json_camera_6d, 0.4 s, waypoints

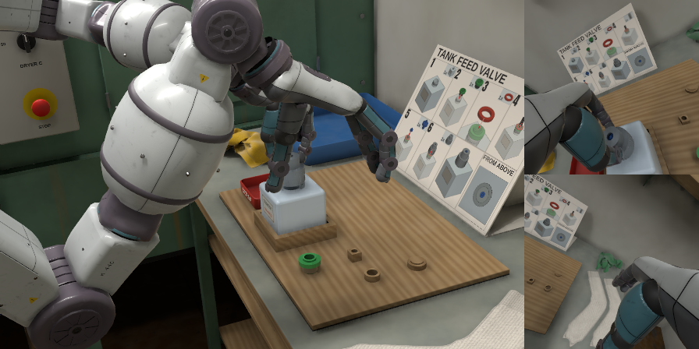R 86 -3 945, 8 90 42, 98 -15 13, 119, tips 21 -13 152, 30 130 154, 6 130 155. L 54 -33 1370, 7 91 40, -84 28 -47, 17, tips 21 -31 153, 23 -82 155, 9 -56 79. Base. Camera 732, -7 -90 -43
{"right": {"position": [0.086, -0.003, 0.945], "rotation": [-0.181, -0.405, 0.896, 0.980, -0.150, 0.131], "gripper": 0.119, "thumb": [0.021, -0.013, 0.152], "index": [0.030, 0.130, 0.154], "middle": [0.006, 0.130, 0.155]}, "left": {"position": [0.054, -0.033, 1.370], "rotation": [0.543, 0.303, -0.783, -0.836, 0.278, -0.473], "gripper": 0.017, "thumb": [0.021, -0.031, 0.153], "index": [0.023, -0.082, 0.155], "middle": [0.009, -0.056, 0.079]}, "base": [0.000, 0.000, 0.000]}

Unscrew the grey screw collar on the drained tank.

{"right": {"position": [0.087, -0.002, 0.945], "rotation": [-0.182, -0.406, 0.896, 0.980, -0.152, 0.130], "gripper": 0.119, "thumb": [0.021, -0.013, 0.152], "index": [0.030, 0.130, 0.154], "middle": [0.006, 0.130, 0.155]}, "left": {"position": [0.054, -0.033, 1.370], "rotation": [0.975, 0.022, -0.220, -0.208, 0.429, -0.879], "gripper": 0.002, "thumb": [0.023, -0.044, 0.150], "index": [0.024, -0.070, 0.152], "middle": [0.009, -0.056, 0.079]}, "base": [0.000, 0.000, 0.000]}
